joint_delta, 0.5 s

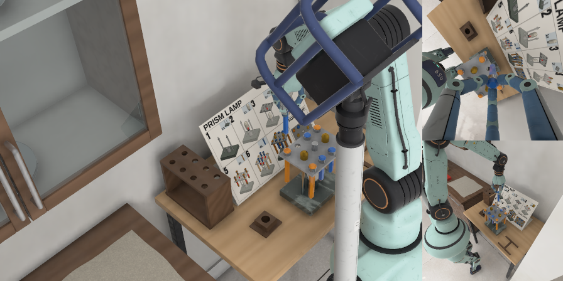R joints 5 8 113 1 54 47, 412 -33 1107, 1 1 -100, 61 -79 0, 18, tips 0 -18 146, 15 9 146, -14 7 146. Torso joints 320. Base. Camera -539 819 2231, 61 -38 -70, -59 -80 -9

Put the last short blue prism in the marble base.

R541519580500403472485t500515493i481487488m517490490 B500500500
